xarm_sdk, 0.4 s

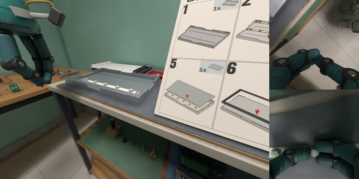R 386 -684 830, 4 -6 -100, -79 -62 1, 6, tips 0 -14 130, 12 9 131, -12 9 131. L 433 139 912, 0 -1 -100, -100 0 0, 0, tips 0 7 145, 12 1 144, -12 -13 146. Base. Head -14 26. Camera 189 -22 979, 87 -22 -44, -25 -97 0
right.set_servo_cartesian([385.6, -684.2, 830.4, 179.6, -3.7, -51.9])
right.set_gripper_position(39)
right.move_thumb(0.0, -13.6, 129.8)
right.move_index(11.5, 9.3, 130.5)
right.move_middle(-11.5, 9.2, 131.1)
left.set_servo_cartesian([433.1, 139.3, 912.4, -180.0, -0.4, -90.1])
left.set_gripper_position(0)
left.move_thumb(0.0, 6.6, 144.8)
left.move_index(11.5, 1.1, 144.3)
left.move_middle(-11.5, -12.8, 146.4)
base.move(0.0, 0.0, 0.0)
head.move(-14.2, 25.9)

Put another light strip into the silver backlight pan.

right.set_servo_cartesian([385.6, -684.3, 832.1, 179.6, -3.7, -51.9])
right.set_gripper_position(0)
right.move_thumb(0.0, -9.1, 127.7)
right.move_index(11.5, 5.2, 129.4)
right.move_middle(-11.5, 7.7, 130.1)
left.set_servo_cartesian([433.1, 138.7, 912.6, -180.0, -0.4, -90.1])
left.set_gripper_position(4)
left.move_thumb(0.0, -6.6, 138.3)
left.move_index(11.5, 9.2, 140.0)
left.move_middle(-11.5, 2.9, 139.4)
base.move(-0.1, -0.1, 0.0)
